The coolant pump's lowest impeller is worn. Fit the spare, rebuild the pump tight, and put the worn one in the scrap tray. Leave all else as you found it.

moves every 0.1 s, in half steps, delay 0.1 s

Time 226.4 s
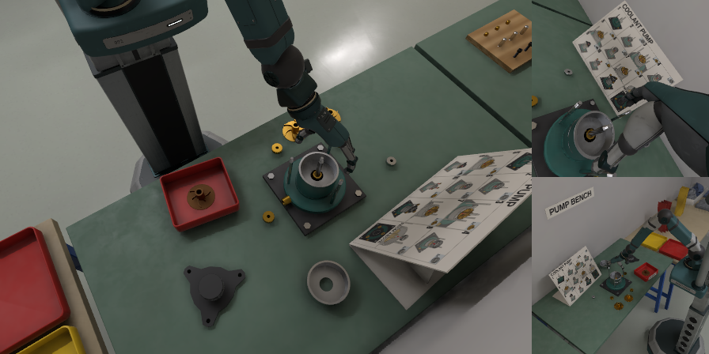C563 R533665347498600497585500447096t515485621i521609622m505609624e464541389

R514492553500490500500t500508501i500490501m500487500
R519496566502488499500i500487500m500488500
R524498574502486499500t499504500i500488500m500488500
R526502586502484499500t500511500i500489500m499488500
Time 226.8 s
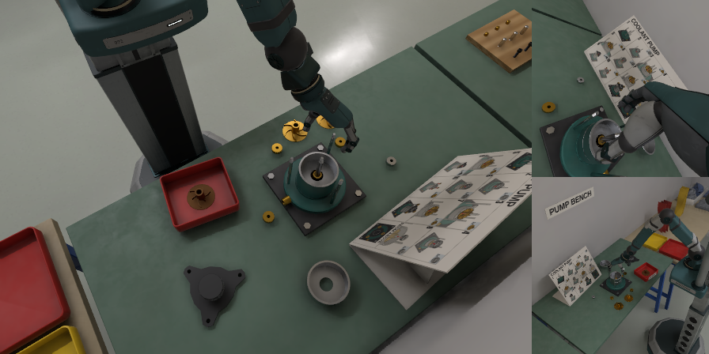C563 R535663357499600498588500453080t516497625i521593626m505591625e464539394

R527512593502482499500t500511500i500488500m499488500
R526532591502484499500t500510500i500488500m500489500
R523552583502486499500t500510500i500495500m500495500
R522564580502486499500t500510500i500496500m500497500
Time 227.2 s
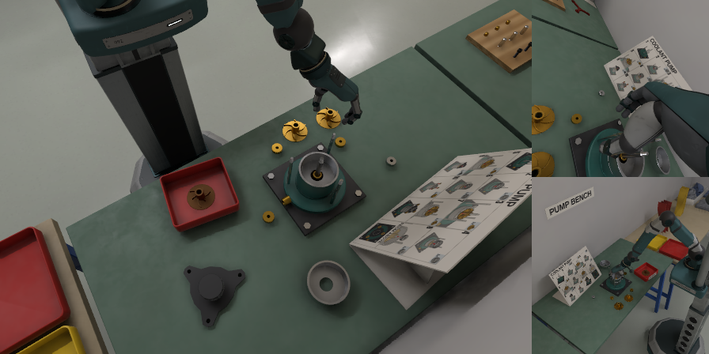C563 R541666376499600498594500465055t515508625i521578625m504577625e468540401

R521566578502484499500t500505500i500499500m500499500
R519566578502484499500t500506499i500491499m500496499
R518566575502486499500t500503500i500499500m500499500
R513564562501488497500t500511498i500493499m500497499
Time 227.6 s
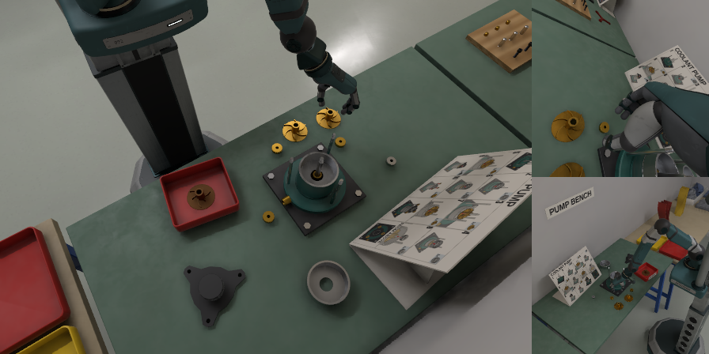C563 R545680392499600499597501475043t515516625i521574625m504574625e478549406

R511558545501492497500t500502500i500503500m500502500
R506546528
R502532512m500502501
R500516504
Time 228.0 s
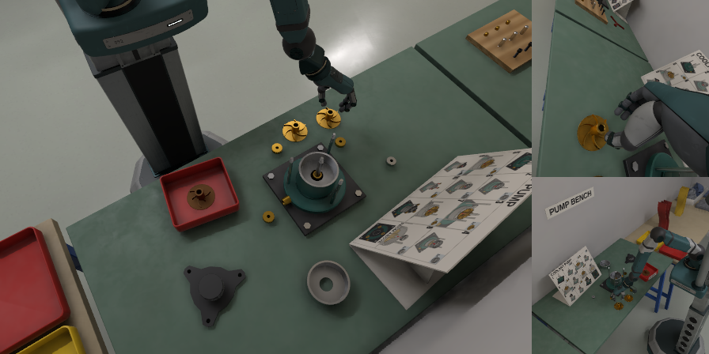C563 R547693402500600500598500481036t515522624i521572625m504573625e486558410

hold
hold
hold
R500514500
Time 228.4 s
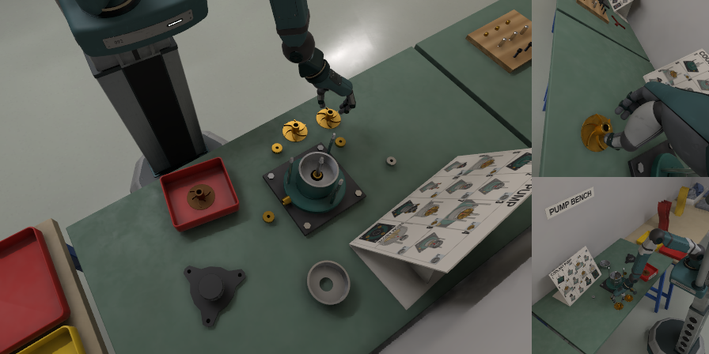C563 R547695402500600500598500481039t515520624i521574625m504574626e487560410

R498528501
R499532503500498500500
R501530502
R500524500500500500500
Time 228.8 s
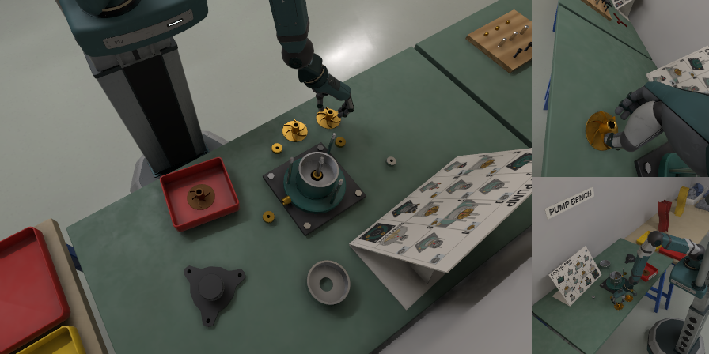C563 R547700403500600500598500482039t515520624i521574625m504574626e489564410

R498518501
hold
hold
R500500500
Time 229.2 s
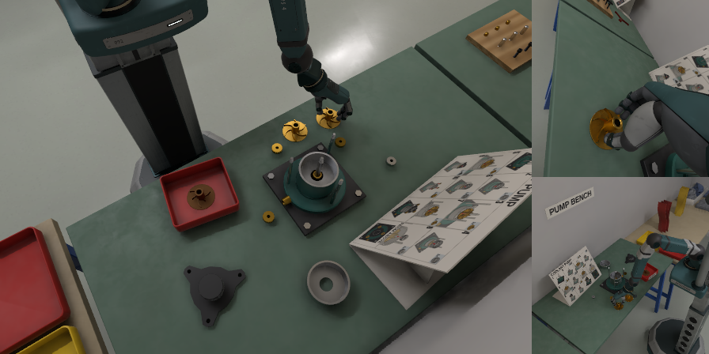C563 R547703403500600500598500482039t515520624i521574625m504574626e490567409

hold
Rt500506500i500495500m500494500
Rt500512500i500489500m500488500
Rt500512500i500489500m500487500
Rt500509500i500490500m500494499
Rt500499500i500496500m500495499
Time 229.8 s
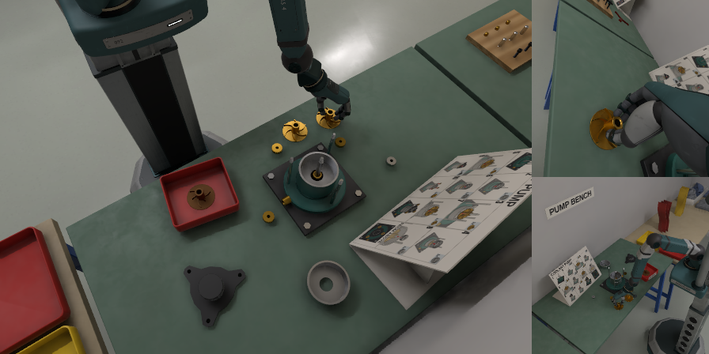C563 R547703403500600500598500482021t515529624i521565625m504564626e490567409

Rt500502499i500498499m500498499
Rt501511497i499494498m500496499
Rt502515495i499492497m500496498
hold
Rt501514496i500490497m500495499
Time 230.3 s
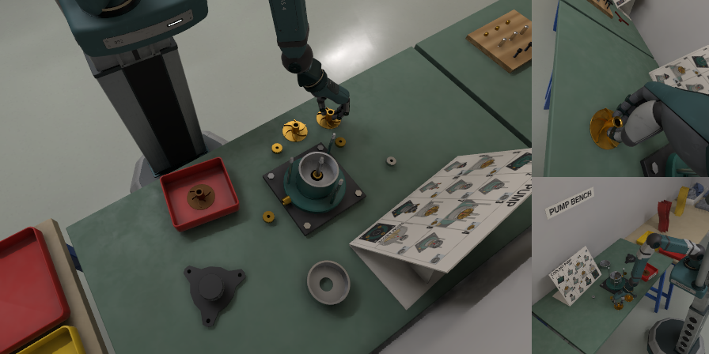C563 R547704403500600500598500482015t515531624i521563625m504560625e490567409

R502500499
Rt501514496
R500498500t501515495i499490497m501496498
R500490500t501516495
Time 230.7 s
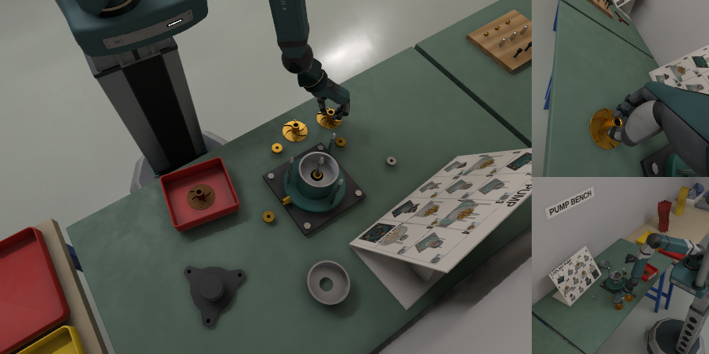C563 R547704403500600500598500482014t515531624i521562625m504558625e491568409

R500482500
R499472498t502516495i499488496m500495498
R497462493t501513496i500490497m500496498
R495446481500504500500t501514496
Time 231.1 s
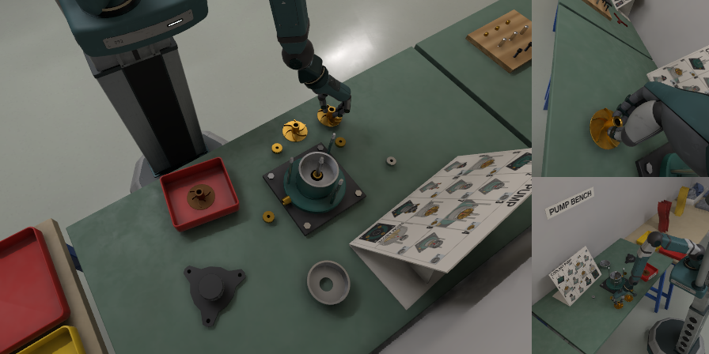C563 R547699403500600500598500482014t515532624i521563625m504559625e489565410

R492432469500508500500t502516495i500488496m501495498
R490422457500510500500t502518494i499487496
R486418447500512500500t502519494
R484416446501512502500m500494498
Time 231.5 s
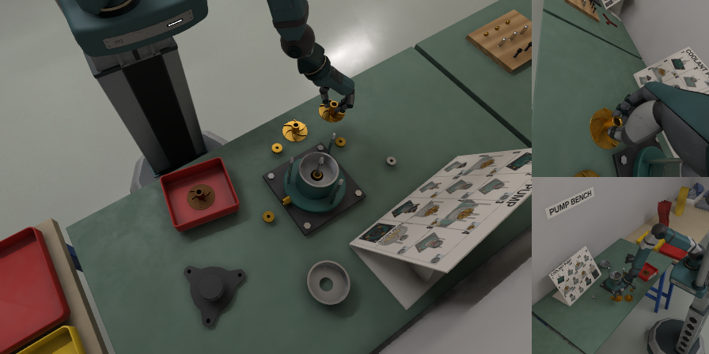C563 R546685395500600500597500476013t515532624i522562625m504559625e482554407

R483418444501512502500t502518494i498486495
R480422437500512500500
R477426428500514500500
R476436419500516500500
